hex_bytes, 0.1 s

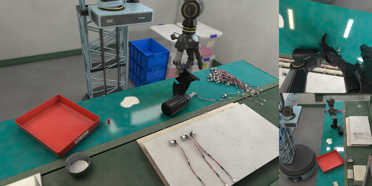R 245 472 837, 2 99 -10, 83 4 56, 0, tips 0 -11 176, 30 101 174, 0 10 178, -30 101 174. Camera 633, 4 61 80, 100 -6 0

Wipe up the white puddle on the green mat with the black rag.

88B7457CB7EC85B862FFF800800800800800800800800800800800800
